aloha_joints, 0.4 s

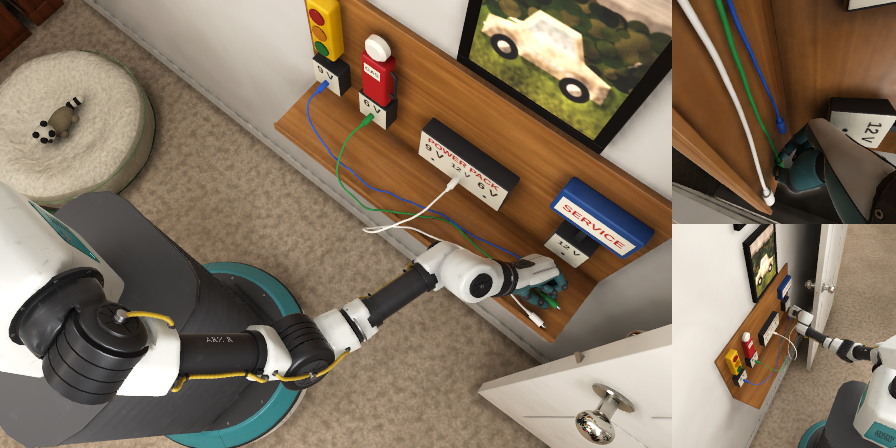R joints 29 24 58 -18 -42 -11, 574 -571 13, 2 -72 -69, 100 2 1, 2, tips 15 35 125, 15 60 126, 6 43 74, -10 40 66, -21 39 59. Torso joints 349. Base. Camera 201 -484 1105, 18 27 -95, 69 -72 -7
[0.501, 0.423, 1.016, -0.314, -0.725, -0.185, 0.02, 0.015, 0.035, 0.125, 0.015, 0.060, 0.126, 0.006, 0.043, 0.074, -0.010, 0.040, 0.066, -0.021, 0.039, 0.059, 0.349, 0.000, 0.000, 0.000]

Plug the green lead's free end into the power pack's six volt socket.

[0.478, 0.435, 1.090, -0.283, -0.777, -0.206, 0.00, 0.016, 0.041, 0.123, 0.017, 0.053, 0.124, 0.006, 0.043, 0.071, -0.010, 0.040, 0.063, -0.021, 0.039, 0.056, 0.349, 0.000, 0.000, -0.001]
